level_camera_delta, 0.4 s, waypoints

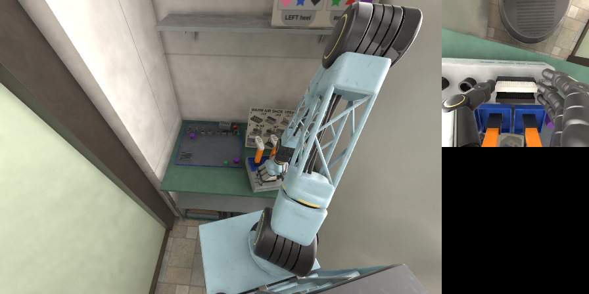R 293 843 459, -3 100 -1, -99 -3 -13, 79, tips 0 -51 174, 30 61 179, 0 51 179, -30 61 178. Base. Camera 952, 0 77 64, 100 0 0

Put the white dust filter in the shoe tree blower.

R500491500500500500506t500497500i500503500m500503500r500503500 B500500500
